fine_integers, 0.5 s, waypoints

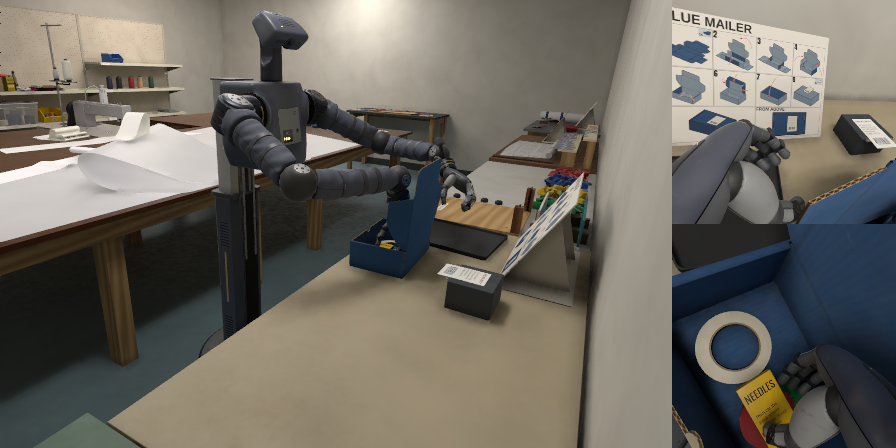R 505 -69 841, -48 -21 -85, 78 34 -52, 46, tips 15 16 124, 21 76 125, 4 77 125, -12 78 121, -28 80 109. L 649 131 957, -2 -74 -67, -100 3 0, 46, tips 15 -16 124, 21 -78 125, 4 -78 125, -13 -78 122, -28 -80 109. Base. Camera 890 -1236 1347, -41 85 -34, 90 44 3
50495,-6882,84056,-15165,-23131,6555,4554,1499,1606,12439,2102,7578,12519,441,7744,12490,-1220,7788,12150,-2770,8021,10934,64855,13105,95708,16942,-17488,7589,4644,1511,-1636,12391,2106,-7790,12528,409,-7771,12510,-1262,-7840,12167,-2784,-8045,10930,0,0,0

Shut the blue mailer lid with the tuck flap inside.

50394,-7000,83067,-15056,-22983,6766,6574,1493,1516,12462,2298,10014,12417,335,9355,12795,-1297,7868,12179,-2758,8028,10941,58866,11186,95108,16961,-17467,7574,4638,1489,-1512,12483,2109,-7773,12527,407,-7805,12545,-1266,-7844,12163,-2708,-8069,10901,4,0,3
